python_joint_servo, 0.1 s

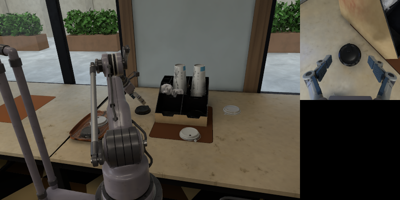R joints -25 69 117 -32 78 -109, 685 181 74, 41 -38 -83, -68 -73 1, 97. Camera -378 -170 593, 88 24 -42, 24 -97 -5
arm.servo_j([-0.431, 1.206, 2.041, -0.555, 1.361, -1.907])
arm.gripper.move(0.097)

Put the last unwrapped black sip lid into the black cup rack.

arm.servo_j([-0.424, 1.227, 2.051, -0.553, 1.356, -1.913])
